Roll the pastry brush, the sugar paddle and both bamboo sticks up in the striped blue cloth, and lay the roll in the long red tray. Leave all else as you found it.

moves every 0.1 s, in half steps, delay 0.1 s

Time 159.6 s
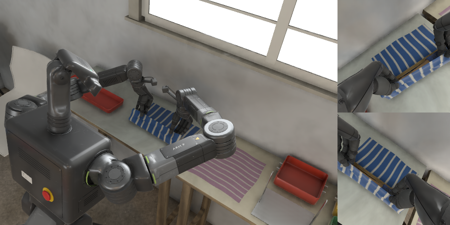C540 R518729492462588471545545577000t515540624i522551626m504549625r488547622l472549609e548660412 L484730519483587453442453434000t517460625i521447626m504454624r488453622l472451609e403701520

Rt501514495i497489496 Lt499485494i499513495
Rm500496498
hold
Rt502515495 Lt499482493i498514495
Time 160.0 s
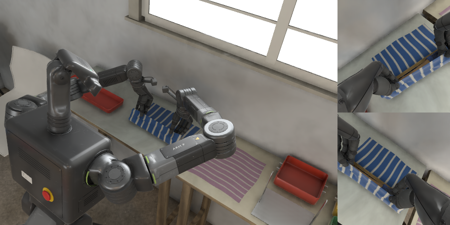C540 R519729492462588471545545577000t515540624i521551626m504549626r488547622l472549609e548660412 L484730519483587453442453434000t518460625i522448626m504454624r488453622l472451609e403701520

Rt502518493i499486495m500495497 Lt500479492i498515494m501502499
Rt502519492i499486494 Lt500477491
Rt503522491i499484494m501494497 Lt500475489i496517493m500503498
Rt502513495i499488495m501496498 Lt499484494i494511495m500501499
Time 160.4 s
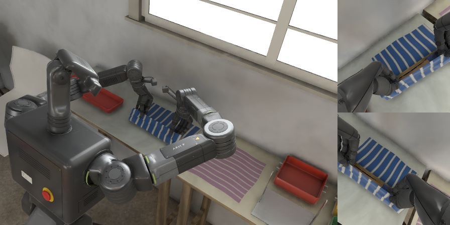C540 R519729492462588471545545577000t515541624i521551626m504550625r488547622l472549609e549660412 L484730519483587453442453434000t518459625i526450626m505454624r488453622l472451609e403701520

Lt500486495
Rt503516494i502486495m500495497 L497498501t501483494i499514495
Lt501482493
Rt501513495i498488495m500496498 Lt500486495i497512496m500501500
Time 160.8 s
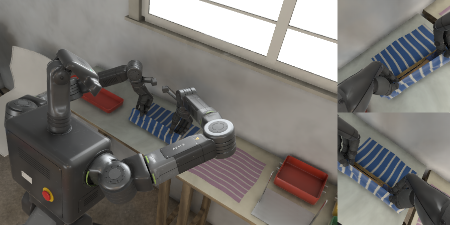C540 R519729492462588471545545577000t516541624i522552626m504550626r488547622l472549609e548660412 L484730519483587453442453434000t516459625i523448626m504454624r488453622l472451609e403701520

Lt500485494i497513495
Rt501515495 Lt501483493i497515494m500502499
Rt502518494i499488495m500496498 Lt501481492i498516494m500503499
Rt502520492i499486494 Lt502478491i499518493
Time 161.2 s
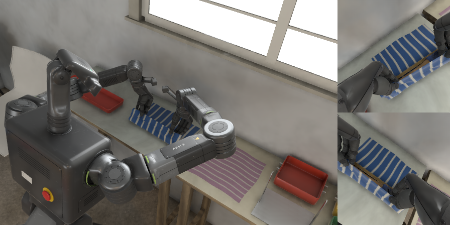C540 R518729492462588471545545577000t515539625i520550625m504549625r488547622l472549609e548660412 L484730519483587453442453434000t516459624i521447626m504454624r488453622l472451609e403701520

Rt503523490i499485493m501495497 Lt503475489i499519492m500504498
Rt502526489i498484493m501494497 Lt503472487i500521491
Rt502528487i495484493m501494497 Lt503471486i501522491m501504498
Rt502527488 Lt501473487i498521491
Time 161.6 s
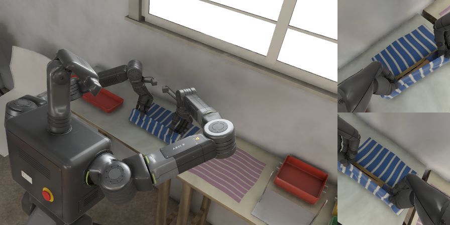C540 R518729492462588471545545577000t516540625i523549625m504548625r488547622l472549609e548660412 L484730519483587453442453434000t517459625i521447626m504455624r488453622l472451609e403701520

Rt504528487i498482492
Rt504529486m501493496 Lt500471486i496521491
Rt503527488i497483493m501494497 Lt500473487i496520491
Rt503528487i497483492m501493496 Lt498481492i496515494m500501499
